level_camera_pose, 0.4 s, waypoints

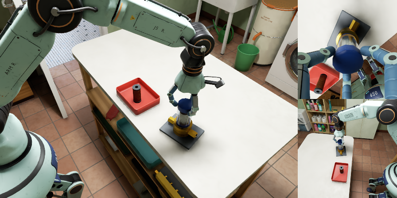R 125 568 535, -1 100 -1, -68 -1 -73, 53, tips 0 -34 146, 30 18 146, -31 16 146. Camera 720, 0 71 70, 100 1 0
R531642384499600499432499427053t500500500i500500500m500500500

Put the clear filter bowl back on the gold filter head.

R531642383499600500505500400066t500493500i505502500m495504500
